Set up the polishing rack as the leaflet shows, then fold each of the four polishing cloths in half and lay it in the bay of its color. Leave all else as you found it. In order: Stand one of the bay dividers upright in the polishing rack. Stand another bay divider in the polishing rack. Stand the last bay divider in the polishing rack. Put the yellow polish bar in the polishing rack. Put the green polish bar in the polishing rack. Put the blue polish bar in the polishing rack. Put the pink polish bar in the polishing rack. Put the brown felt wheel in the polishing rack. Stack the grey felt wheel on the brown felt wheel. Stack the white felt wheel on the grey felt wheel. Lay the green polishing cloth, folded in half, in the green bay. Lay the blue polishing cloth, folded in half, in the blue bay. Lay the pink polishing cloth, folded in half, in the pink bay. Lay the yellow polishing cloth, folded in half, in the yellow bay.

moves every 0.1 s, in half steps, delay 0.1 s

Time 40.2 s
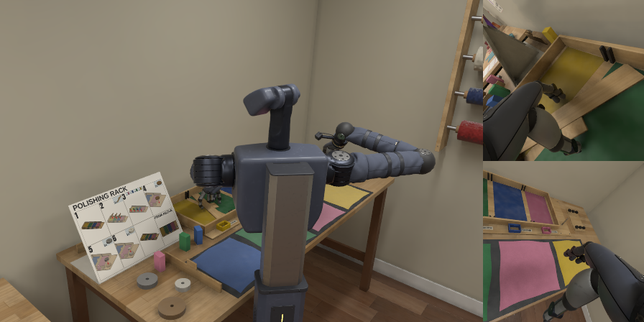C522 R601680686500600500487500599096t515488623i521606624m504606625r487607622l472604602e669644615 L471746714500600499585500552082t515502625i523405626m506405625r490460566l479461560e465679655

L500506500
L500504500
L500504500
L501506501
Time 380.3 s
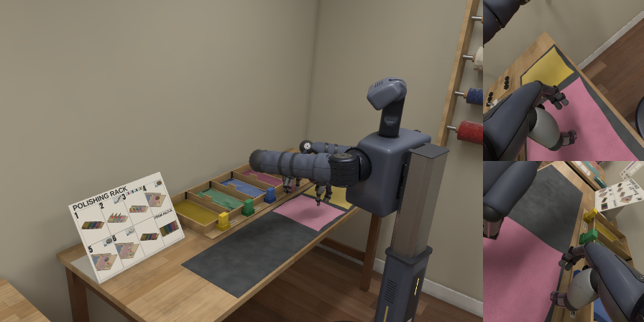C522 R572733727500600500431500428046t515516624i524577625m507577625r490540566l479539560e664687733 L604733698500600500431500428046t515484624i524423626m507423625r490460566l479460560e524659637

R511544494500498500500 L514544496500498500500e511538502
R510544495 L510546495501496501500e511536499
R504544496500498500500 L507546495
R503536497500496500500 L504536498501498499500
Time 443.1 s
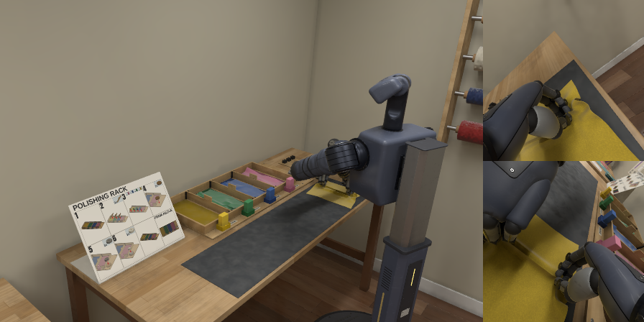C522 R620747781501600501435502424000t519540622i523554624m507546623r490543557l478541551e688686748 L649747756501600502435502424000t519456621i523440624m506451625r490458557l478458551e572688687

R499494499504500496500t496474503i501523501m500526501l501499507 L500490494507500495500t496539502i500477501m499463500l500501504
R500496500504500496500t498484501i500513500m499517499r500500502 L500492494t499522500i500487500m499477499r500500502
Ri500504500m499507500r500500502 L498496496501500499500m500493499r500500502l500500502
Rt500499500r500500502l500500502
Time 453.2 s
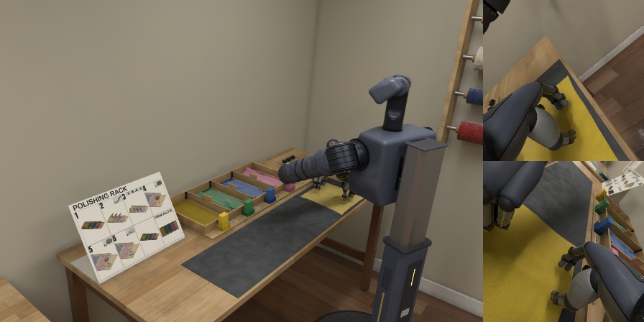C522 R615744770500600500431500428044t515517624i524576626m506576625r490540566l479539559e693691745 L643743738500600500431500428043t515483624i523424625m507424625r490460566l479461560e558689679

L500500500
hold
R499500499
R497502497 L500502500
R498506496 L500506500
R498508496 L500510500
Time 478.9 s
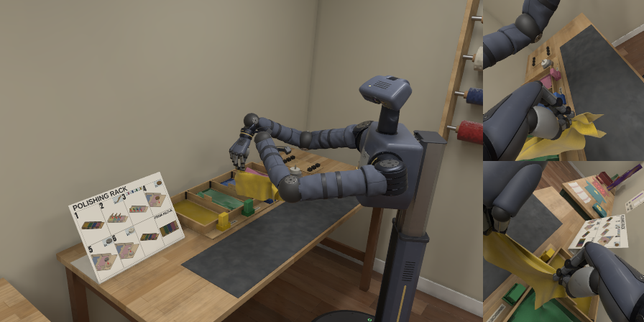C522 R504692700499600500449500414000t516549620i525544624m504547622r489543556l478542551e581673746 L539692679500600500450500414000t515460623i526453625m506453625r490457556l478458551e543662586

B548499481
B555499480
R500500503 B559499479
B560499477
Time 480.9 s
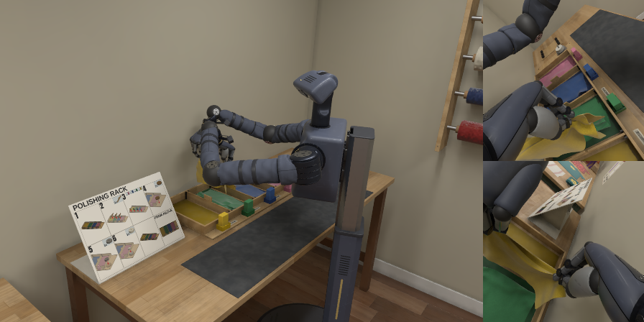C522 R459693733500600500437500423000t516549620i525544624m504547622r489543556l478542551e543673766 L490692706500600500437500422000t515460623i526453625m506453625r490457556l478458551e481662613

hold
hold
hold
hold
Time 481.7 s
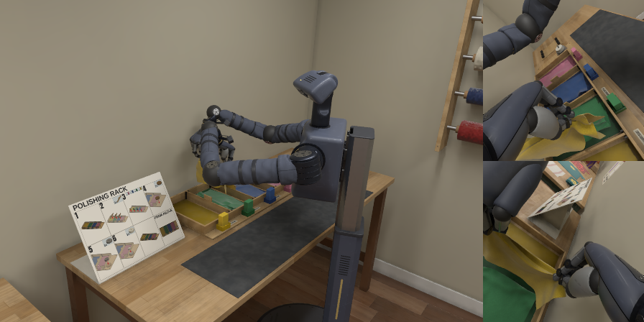C522 R458693733500600500437500423000t516549620i525544624m504547622r489543556l478542551e543673766 L490693706501600500437500422000t515460623i526453625m506453625r490457556l478458551e481662613

hold
hold
hold
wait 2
R503506503 L501506501
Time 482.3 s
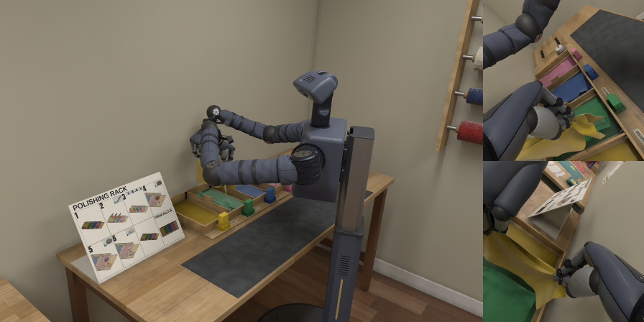C522 R458693733500600500437500423000t516549620i525544624m504547622r489543556l478542551e543673766 L490692706501600500437500422000t515460623i526453625m506453625r490457556l478458551e481662613

R504514504 L503514505
R503520505 L505522507
R503526505 L505530507
R505530507 L505534507
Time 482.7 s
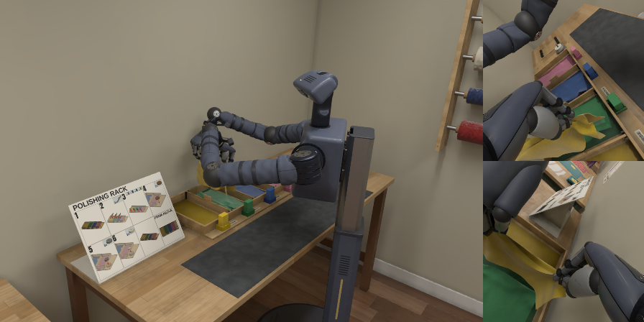C522 R459697734500600500437500423000t516549620i525544624m504547622r489543556l478542551e545675766 L491697708501600500437500422000t515460623i526453625m506453625r490457556l478458551e482664614

R503530508 L503532505
R502532507 L502530504
R502532504 L502530504
R500532503 L500532503
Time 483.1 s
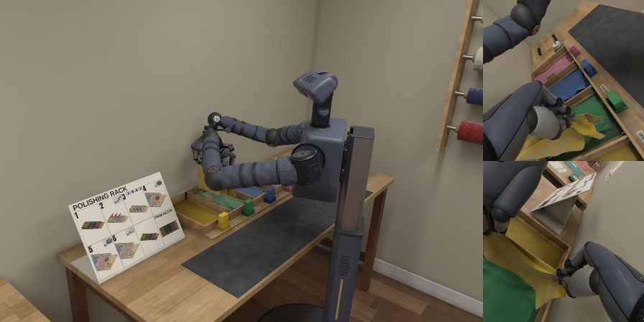C522 R460703735500600500437500423000t516549620i525544624m504547622r489543556l478542551e546678766 L492704709501600500437500422000t515460623i526453625m506453625r490457556l478458551e482667615

R497530500 L497532500
R494528495 L494528495
R491526489 L491524489
R486522485 L488524484
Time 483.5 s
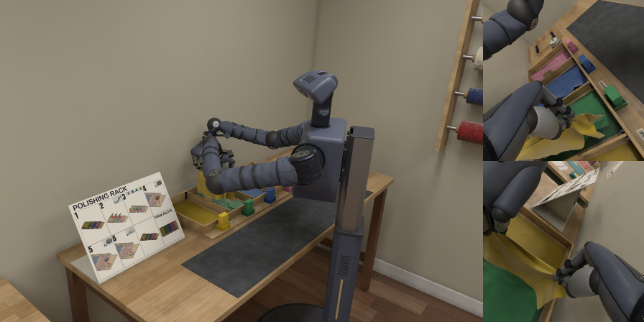C522 R459710735500600500437500423000t516549620i525544624m504547622r489543556l478542551e547680765 L491710708501600500437500422000t515460623i526453625m506453625r490457556l478458551e484671615

R482518481 L483522480
R480516480 L482518478
R479514479 L482514478
R482514478501502501500 L482514478
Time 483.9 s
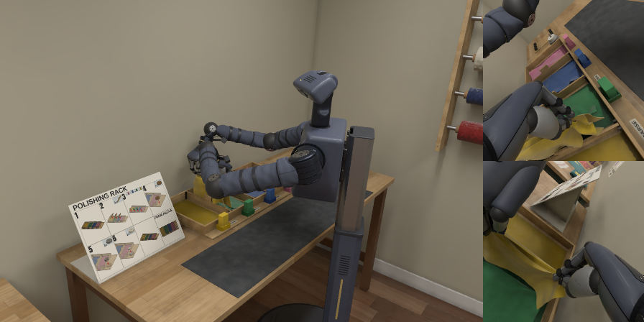C522 R455714731500600500437500423000t516549620i525544624m504547622r489543556l478542551e544682762 L487715704501600500437500422000t515460623i526453625m506453625r490457556l478458551e484674611

R483514477 L482514478500502500500e496498480
R485516478 L482514478e496498483
R485516478 L483514480
R483518480 L485518478
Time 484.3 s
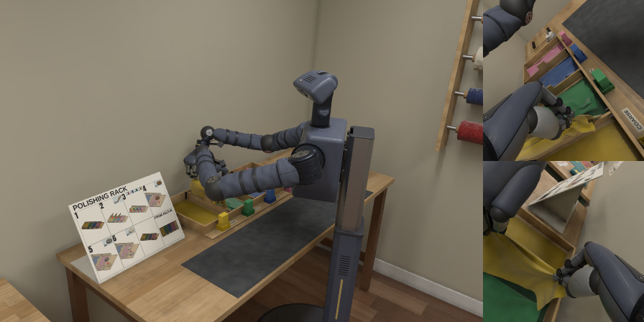C522 R450718725500600500436500423000t516549620i525544624m504547622r489543556l478542551e540683758 L483718699501600500436500423000t515460623i526453625m506453625r490457556l478458551e483675606

R483520480 L483520480
R485522481 L485522481
R486524482 L486524482
R489526485 L486526485
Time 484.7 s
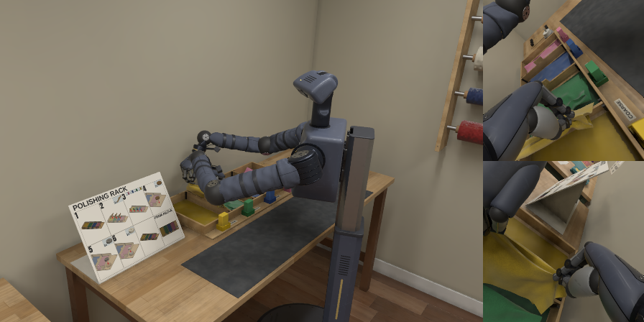C522 R447722722500600500436500423000t516549620i525544624m504547622r489543556l478542551e538684755 L480723695501600500436500423000t515460623i526453625m506453625r490457556l478458551e483676604

R491528486 L489526488
R489528488 L491526489
R491526489 L492526488
R492528491 L492526488
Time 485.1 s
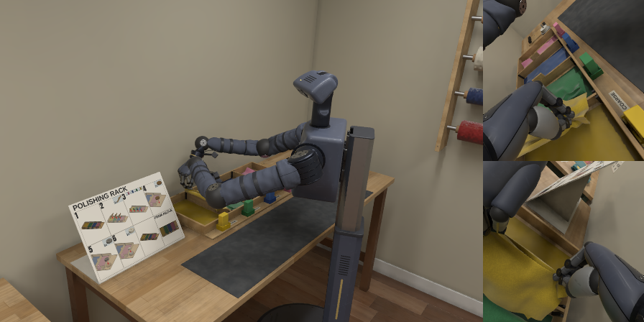C522 R445729718500600500436500423000t516549620i525544624m504547622r489543556l478542551e535687750 L477729692501600500436500423000t515460623i526453625m506453625r490457556l478458551e485680601

R492528491 L492526491
R492528491 L492530491
R492530491 L492532491
R494530492 L492530491
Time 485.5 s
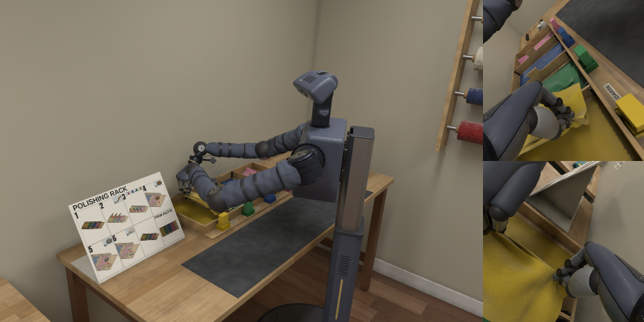C522 R443736716500600500436500423000t516549620i525544624m504547622r489543556l478542551e534689747 L475736690501600500436500423000t515460623i526453625m506453625r490457556l478458551e486682601

R494530492 L492528491
R491528492 L492528491
R488526489 L489526488
R486522485 L486522485
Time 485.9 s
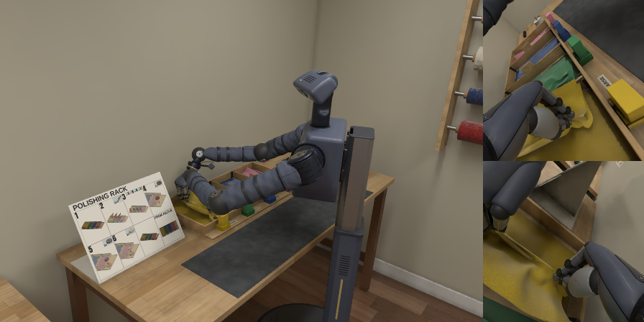C522 R441742715500600500436500423000t516549620i525544624m504547622r489543556l478542551e533690744 L473742688501600500436500423000t515460623i526453625m506453625r490457556l478458551e487684600

R485518481 L483520483
R483512477 L482514478
R482508478500502500500 L477508474e495494488
R479504479 L477504474
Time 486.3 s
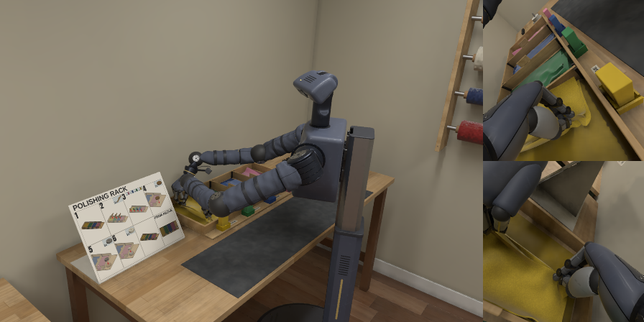C522 R437746710500600500436500424000t516549620i525544624m504547622r489543556l478542551e528689737 L469746683501600500436500423000t515460623i526453625m506453625r490457556l478458551e487685598

R479502476 L479502476499502501500
R477500474 L480504474
R480502474 L482502476
R483502480 L488502481
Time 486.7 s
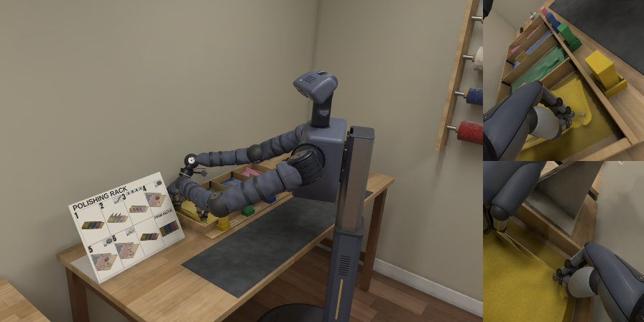C522 R433746705500600500435500424000t516549620i525544624m504547622r489543556l478542551e524687732 L465746678500600499436500423000t515460623i526453625m506453625r490457556l478458551e487684596

R488502487 L491500486
hold
R499498499 L499500499
hold
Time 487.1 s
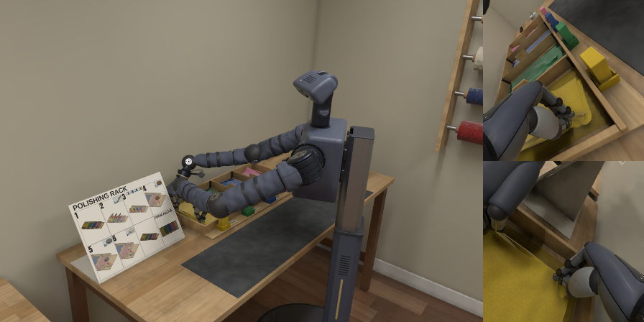C522 R431746702500600500435500424000t516549620i525544624m504547622r489543556l478542551e521686728 L463746675500600500436500423000t515460623i526453625m506453625r490457556l478458551e487684595

R500500500
Rt502513494m501494497
Rt501505497i497497498m501500498r500499502l500499501 Lt502485494i496505497m500505496r500501502l500500501
Rt499491502i499511502m501510502r501498506l501498505 Lt500500499i498492500m501492499r500501504l501502505
Rt498481504i499519502m501517503l501498507 Lt500510501i498484501m500483500r500503507
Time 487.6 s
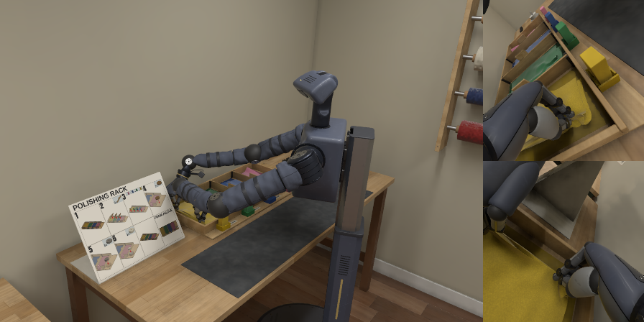C522 R431746702500600500435500424000t517549620i525546624m505548622r490542557l478541551e521686728 L463746675500600499436500423000t515460623i526452625m506452625r490457557l478458552e487684595

Rt498477505i500519501m501518503r500499504l501498506 Lt499513502i498484501m500483501r500502508l501502506
Rt497472506i500517500m501520504r500500502l500499504 Lt499513502i499487500m500487501l500501504
Rt499487502i499506500m501508501r500500502 Lt500506501i499495500m500496501r500500502l500500503
Rt500498500i499501500m500501500r500500502l500500502 Lt500501500i500499500r500500501
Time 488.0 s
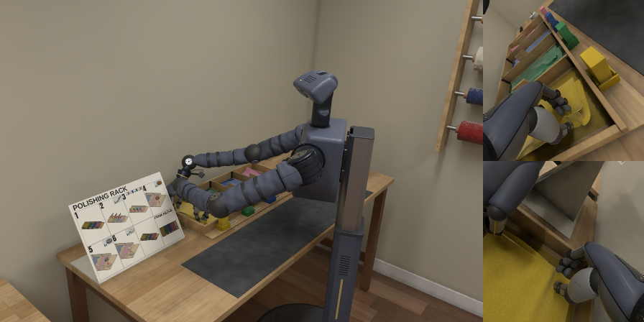C522 R431746702500600500435500424020t515530624i524565625m506565625r490540562l479539558e522686728 L463746675500600499436500423020t515471624i524436626m506435625r490460565l479461558e487684595

Rm500498500r500500502 Lm500501500r500500501l500500501
R500498500t500503500i500498500m500498500r500500502
R500496500r500500502 L500498500
R500494500t500501500 L500494500
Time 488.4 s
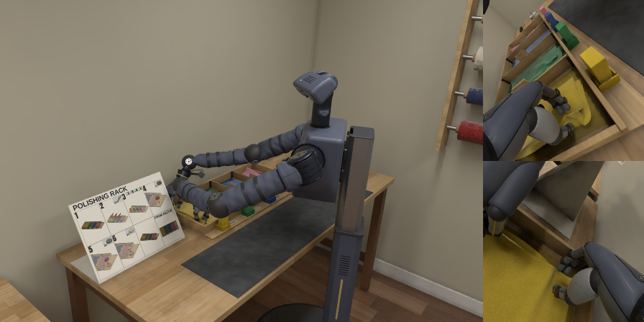C522 R431746702500600500435500424023t515528625i523566625m506566625r490540565l479539560e522686728 L463746675500600499436500423022t515472624i524435626m506434625r490460566l479461560e487684595

R500490500 L500490500
R500484500 L500484500
R503480500 L503478500
R503474500 L503474500
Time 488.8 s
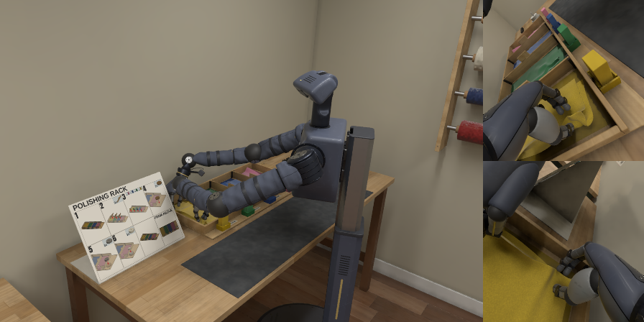C522 R431743703500600500435500424022t515528625i523565625m507566625r490540566l479539560e522685729 L463743675500600499436500423022t515472624i524435626m506434625r490460566l479461560e486684594

R503468500 L500470500
R503462503e504488522 L500464503
R506456503 L503458503
R510448501 L504444504
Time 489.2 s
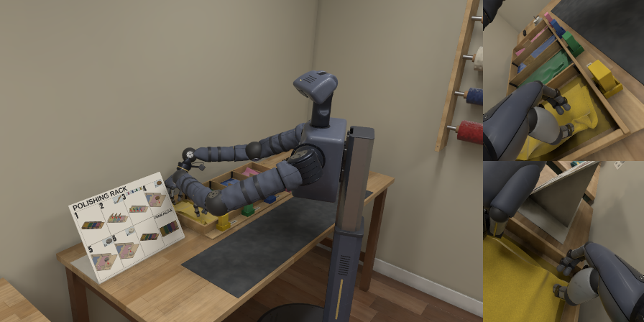C522 R432734703500600500435500424022t515528625i523565625m507566625r490540566l479539560e523683734 L464735676500600499436500423022t515472624i524435626m506434625r490460566l479461560e485680593

R511442502 L507434504e488470489
R514438505 L514434505e488468487
R519434503 L523436504
R523432504 L527434503
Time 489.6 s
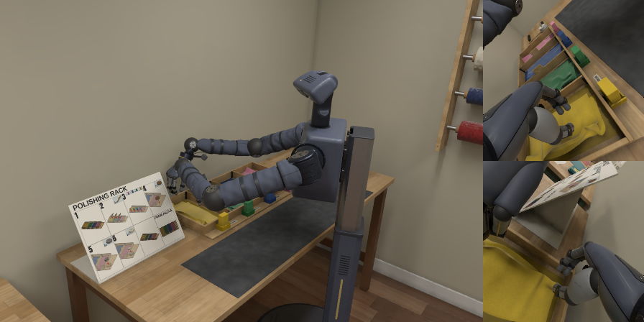C522 R434723703499600500435500424022t515528625i523565625m507566625r490540566l479539560e524682739 L466722677500600500436499423022t515472624i524435626m506434625r490460566l479461560e483675591

R526432507 L528434501
R532438507 L530440500
R533448502 L528450498
R521470500 L517470499
